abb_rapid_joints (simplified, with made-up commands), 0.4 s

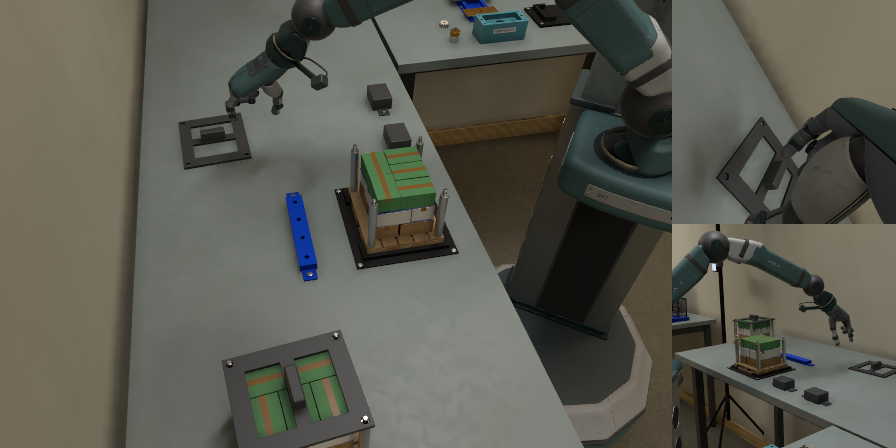R joints 72 38 80 22 -28, 273 -659 114, -24 -19 -95, 65 -76 -1, 41, tips 15 8 124, 15 85 125, 7 43 74. Torso joints 524. Base. Camera 1021 -107 769, -61 -31 -72, -45 89 -1
MoveAbsJ [71.8,38.3,79.5,22.1,-28.4], v10, fine, tool0;
g_MoveTo 40.5;
Set_thumb [15.2,8.4,124.2];
Set_index [15.2,84.7,125.0];
Set_middle [6.6,43.2,74.0];
Set_torso [523.5];
Set_base [0.0,0.0,0.0];

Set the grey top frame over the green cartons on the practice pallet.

MoveAbsJ [74.2,58.6,50.2,29.4,-32.3], v300, fine, tool0;
g_MoveTo 40.8;
Set_thumb [15.4,7.9,123.9];
Set_index [15.3,84.9,125.0];
Set_middle [6.6,43.2,74.1];
Set_base [0.2,0.0,0.0];
